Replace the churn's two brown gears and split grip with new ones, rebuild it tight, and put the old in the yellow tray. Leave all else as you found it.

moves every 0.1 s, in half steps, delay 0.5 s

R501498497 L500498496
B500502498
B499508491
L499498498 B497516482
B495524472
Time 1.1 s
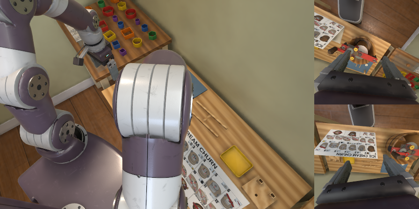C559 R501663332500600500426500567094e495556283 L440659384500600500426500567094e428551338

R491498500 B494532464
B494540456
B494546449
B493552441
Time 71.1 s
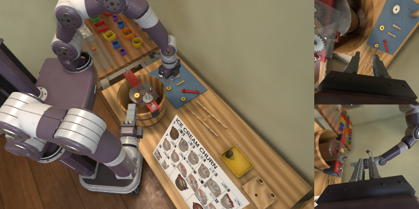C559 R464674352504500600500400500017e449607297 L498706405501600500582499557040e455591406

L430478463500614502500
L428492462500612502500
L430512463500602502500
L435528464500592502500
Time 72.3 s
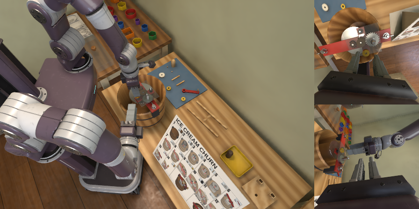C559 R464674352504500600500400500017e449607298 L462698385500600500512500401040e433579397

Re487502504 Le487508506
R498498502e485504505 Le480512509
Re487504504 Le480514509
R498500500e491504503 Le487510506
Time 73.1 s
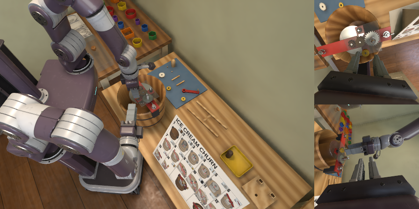C559 R464674352504500600500400500017e447607298 L462699385500600500512500401040e429581398

hold
L496518501
L495536503
L498540502
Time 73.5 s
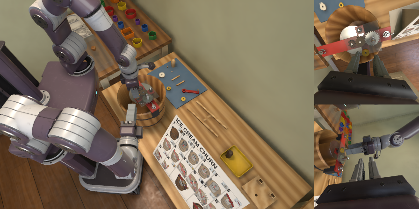C559 R464674352504500600500400500017e446607299 L462698385500600500512500401040e428582399

L498532500
L496518499
L498504502
hold
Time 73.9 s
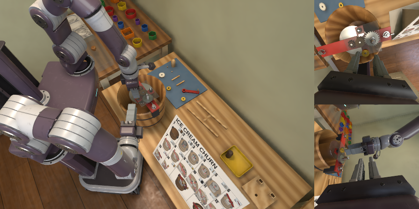C559 R464674352504500600500400500017e446607299 L462701385500600500512500401040e431584397

hold
L498500500500500500460
hold
hold
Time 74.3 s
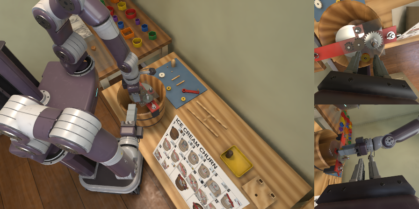C559 R464674352504500600500400500017e446607299 L462707385500600500512500401040e434587396

L499498496
L499498496500494500500
L499498496500452500500
L499498496500408498500
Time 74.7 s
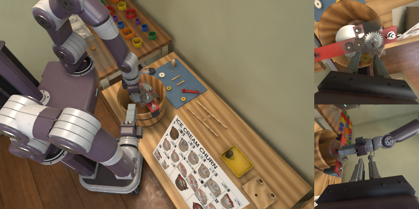C559 R464674352504500600500400500017e446607299 L462707385500600500512500401025e435587396

L499498496500386498500
L499496496500382498500
L499496496498380500500
L499496496498382500500
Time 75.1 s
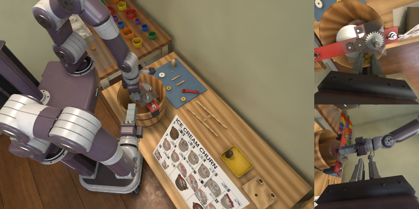C559 R464674353504500600500400500017e446607299 L462707386500600500518500402023e435587396

L499496496500384498500
L499496496500382498500
L499496496498382500500
L499496496498382498500
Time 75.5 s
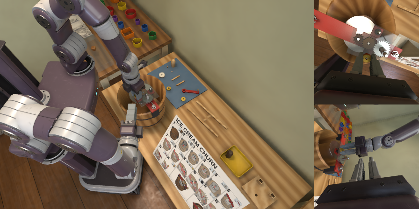C559 R464674353504500600500400500017e446607299 L462707386500600501585500448023e435587396

L499496496498382498500
L501498496498382498500
L501498496498382498500
L499498496500382498500
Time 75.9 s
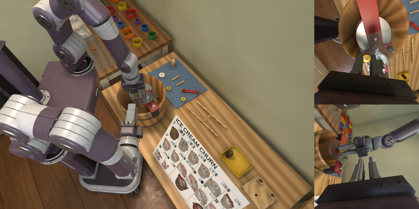C559 R464674353504500600500400500017e446607299 L461707386500600501595500532023e435587396

L499498496500384498500
L498498498500382498500
L499496496500382498500
L499496496500382498500
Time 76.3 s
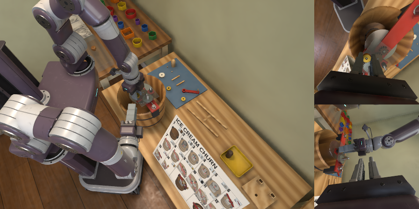C559 R464674353504500600500400500017e446607299 L461707386499600501536499593023e435587396

L499496496498382498500
L499496496498382498500
L498496498500382498500
L498496498500382498500
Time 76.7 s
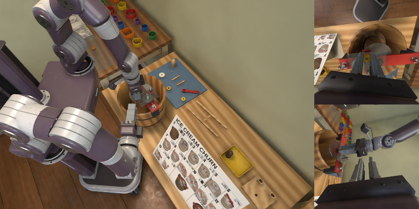C559 R464674353504500600500400500017e446607299 L462707386499600501451499587023e435587396

L498496498500380498500
L498496498500390498500
L498496498500432498500
L498496498500476498500
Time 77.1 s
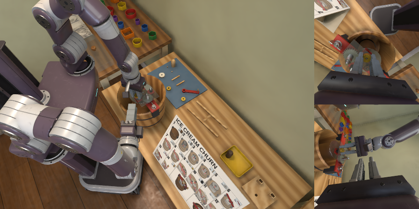C559 R464674353504500600500400500017e446607299 L462707386499600500402499519023e434587396

hold
hold
L498496498498498498515
L498496498498498498512
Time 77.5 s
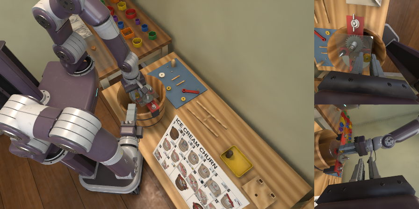C559 R464674353504500600500400500017e446607299 L462707386499600500419499441023e434587396

L498496498500500500500
hold
L500500502500508500500
L498500502500548500500
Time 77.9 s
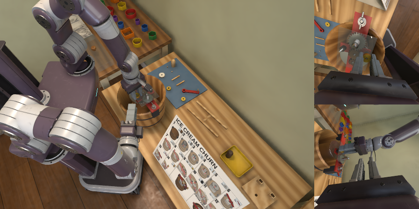C559 R464674353504500600500400500017e446607299 L462707386500600500422500437035e434587396

L498498502500592500500
L498498500500614500500
L498498500500618500500
L498498500500618500500
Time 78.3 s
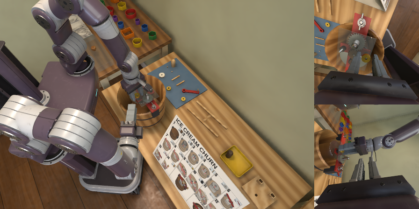C559 R464674352504500600500400500017e446607299 L462707385499600500421500439035e434587396

L498498502498618500500
L498500502500616500500
L498500502500616500500
L498498500500616502500
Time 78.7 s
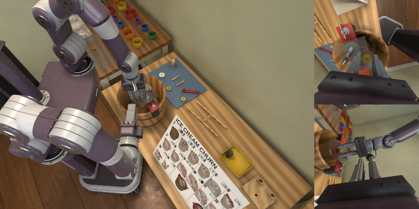C559 R464674352504500600500400500017e446607299 L462707385500600501401499511035e434586396

L498498500500618500500
L500498502500616500500
L498498502500616500500
L498498502500616500500
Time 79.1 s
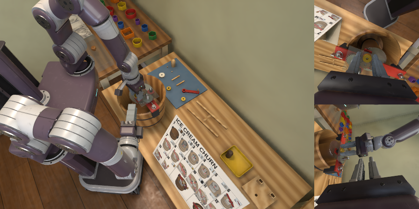C559 R464674352504500600500400500017e446607299 L462707385500600500445500584035e434586396

L498498502500618500500
L500498502500618500500
L498500502500618500500
L498500502500618500500
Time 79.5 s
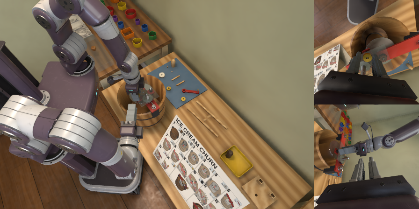C559 R464674352504500600500400500017e446607299 L462707385500600500529500596035e435586396

L498498500500616500500
L498498500500618500500
L496498501500616500500
L498498502500614498500
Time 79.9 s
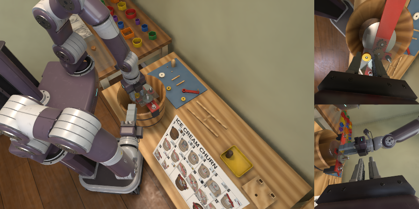C559 R464674352504500600500400500017e446607299 L462707385500600500593500537035e435586396

L498498502500616498500
L498500500500616500500
L498498500500610500500
L498498502500570500500
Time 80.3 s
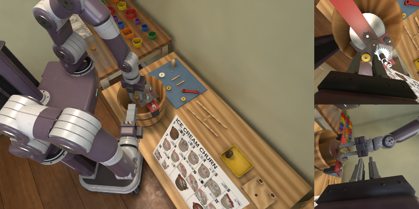C559 R464674352504500600500400500017e446607299 L462707385500600500588500453035e435586396

hold
hold
hold
L498498500500500500465
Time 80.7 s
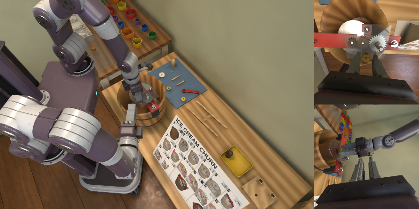C559 R464674352504500600500400500017e446607299 L462707385500600500522500403035e435586396

hold
hold
hold
L503498496498474498500
L503498496498426498500
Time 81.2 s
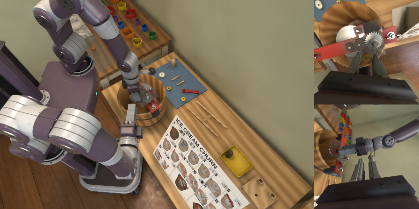C559 R464674352504500600500400500017e446607299 L462707385500600500512500401035e435586396

R498498500 L502498498500394498500
L502498498500384498500
L502498498500382498500
L502498498500380498500
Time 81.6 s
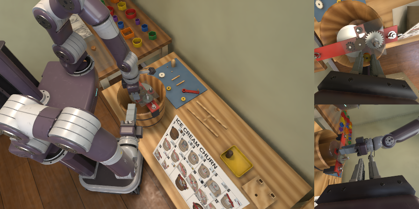C559 R464674353504500600500400500017e446607299 L461707386500600500514500401023e435586396

L502498498500382498500
L502498500500382498500
L500498500500382498500
L500498500500382498500
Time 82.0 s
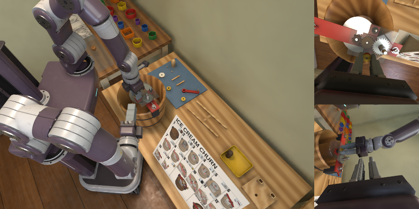C559 R464674352504500600500400500017e446607299 L461707386500600500579500438023e435586396

L500498500500380498500
L500498500500384498500
L498498500500382498500
L498498500500384498500
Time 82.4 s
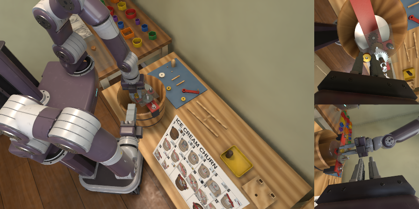C559 R464674352504500600500400500017e446607299 L462707386500600501598500521023e435586396

L498498498500384498500
L498498498500382498500
L498498498500382498500
L498498498500382500500
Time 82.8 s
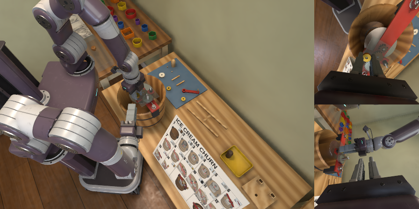C559 R464674353504500600500400500017e446607299 L462707386499600501546500589023e435586396

L499498496500382500500
L499498496500384498500
L499498496500384498500
L499498496500382498500
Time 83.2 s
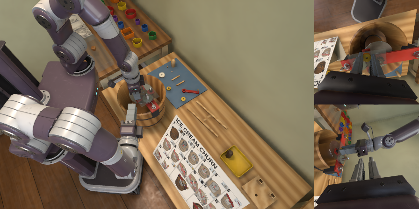C559 R464674353504500600500400500017e446607299 L462707386500600501461499592023e434586396

L499498496498384498500
L499498496498382498500
L501498496498410498500
L501498496500456498500
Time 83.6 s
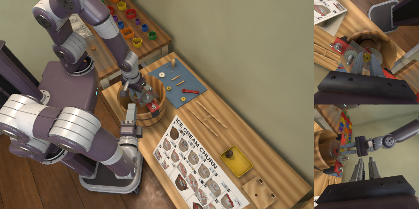C559 R464674353504500600500400500017e446607299 L462707386499600501404499528023e434586396

hold
hold
L501498496498500498500
hold
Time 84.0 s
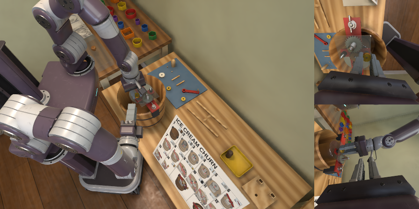C559 R464674353504500600500400500017e446607299 L462707386499600500416500446023e434586396

hold
L501498496498502500514
L501498496498502500512
hold
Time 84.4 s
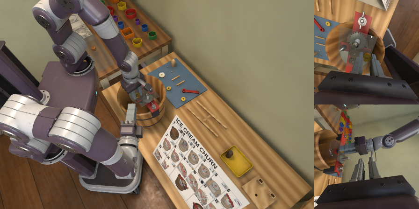C559 R464674353504500600500400500017e446607299 L462707386499600501422500437023e434586396

hold
L498500502500526500500
L498500502500574500500
L498498502500606500500
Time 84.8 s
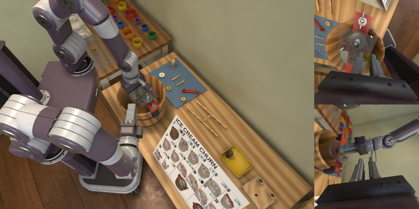C559 R464674353504500600500400500017e446607299 L462707386499600500422500437036e434586396

L498498502500616500500
L498498500500618500500
L496498499500618500500
L496498501500618500500
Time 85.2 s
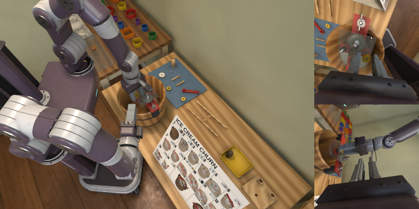C559 R464674352504500600500400500017e446607299 L462707385499600500414499449035e435586396

L498498502500616500500
L498500500500616502500
L498500500500616502500
L498498502500616500500
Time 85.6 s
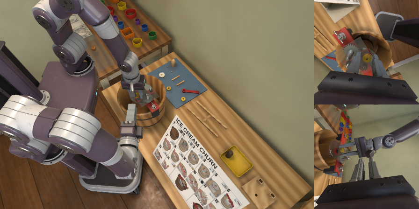C559 R464674352504500600500400500017e446607299 L462707385500600501406499533035e434586396

L498498502500616500500
L498498502500618500500
L498500502500618500500
L498498502500616500500
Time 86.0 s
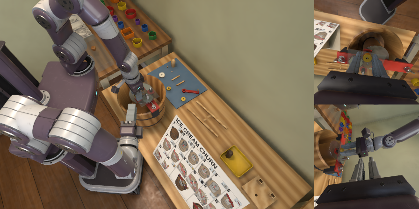C559 R464674352504500600500400500017e446607299 L462707385499600501465499594035e435586396

L498498502500616500500
L498498502500616500500
L498498502500616500500
L498498500500616500500
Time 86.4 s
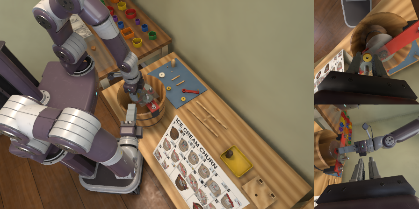C559 R464674352504500600500400500017e446607299 L462707385500600501550499586035e435586396

L498498500500616500500
L498500500500616500500
L498500502500616500500
L498498502500618500500
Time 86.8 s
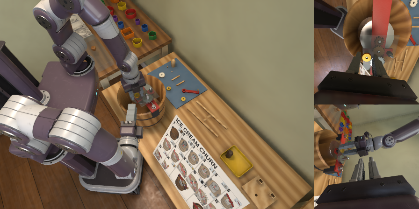C559 R464674352504500600500400500017e446607299 L462707385500600500599500517035e435586396

L498498502500616500500
L498498500500590500500
L498498500500542500500
hold
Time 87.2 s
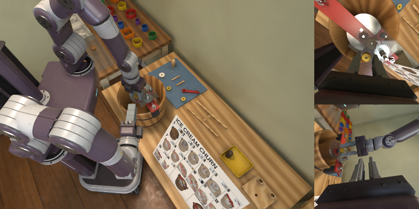C559 R464674352504500600500400500017e446607299 L462707385500600500576500435035e435586396

hold
L498500502498500500500
hold
L498498502500500500465
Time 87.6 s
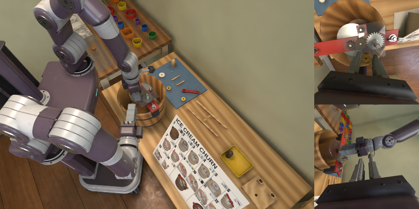C559 R464674352504500600500400500017e446607299 L462706385500600500513500401035e435586396

hold
hold
hold
L500498498500472498500
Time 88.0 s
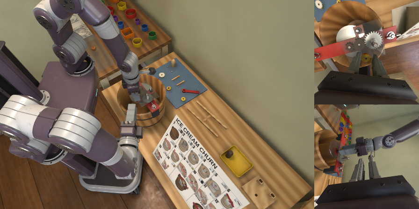C559 R464674352504500600500400500017e446607299 L462707385500600500511500401035e435586396

L500498498500426498500
L500498498500394498500
L500498498500384498500
L500498498500382498500
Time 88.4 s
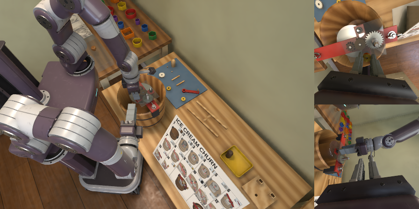C559 R464674353504500600500400500017e446607299 L461707386499600500511500401024e435586396

L500498498498382500500
L500498498498382500500
L500498498500382500500
L500498498500382498500
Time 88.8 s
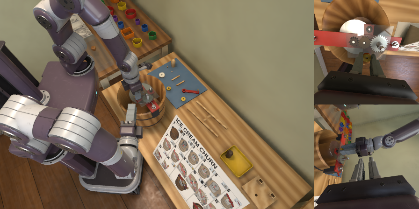C559 R464674352504500600500400500017e446607299 L461707386500600501564500423023e435586396

L500498500500382498500
L500498500500384500500
L498498498500382500500
L498498498500384498500
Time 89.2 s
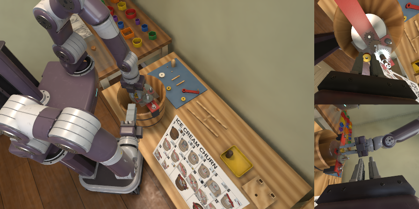C559 R464674353504500600500400500017e446607299 L461707386500600500600500499023e435586396

L498498498500382498500
L498498498500382498500
L498498498500384498500
L498498498500384500500
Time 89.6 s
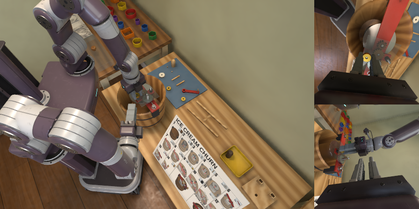C559 R464674352504500600500400500017e446607299 L462707385499600501564500577023e435586396

L498498498498382500500
L499498496498382498500
L499498496500382498500
L499498496500384498500
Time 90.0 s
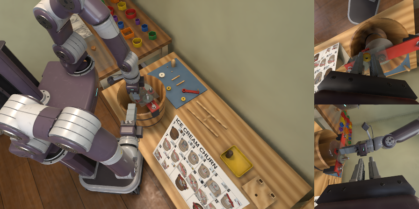C559 R464674353504500600500400500017e446607299 L462706386500600501482499598023e435586396

L499498496498382498500
L499498496498384498500
L501498496498384498500
L501498496500408498500
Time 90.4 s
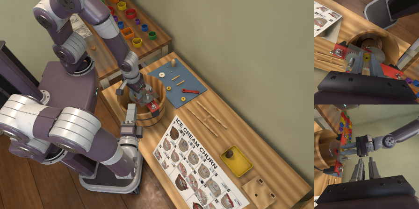C559 R464674353504500600500400500017e446607299 L462706386499600501413499549023e435586396

L501498496500456498500
hold
hold
L501498496498500498514
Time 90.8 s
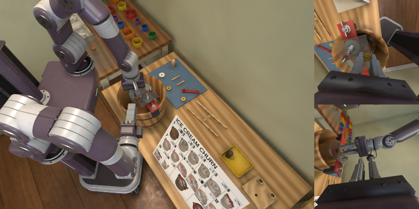C559 R464674353504500600500400500017e446607299 L462706386499600500407499464023e435586396

L501498496498500498512
hold
hold
L498498502500510500500
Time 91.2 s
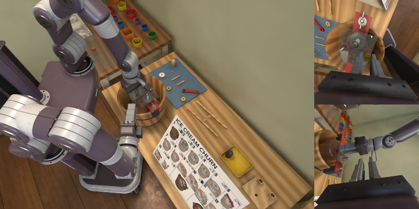C559 R464674353504500600500400500017e446607299 L462706386499600501422500437023e435586396

R498498502 L498498502500550500500
L498498502500592500500
L498498502500612500500
L498500502500618500500
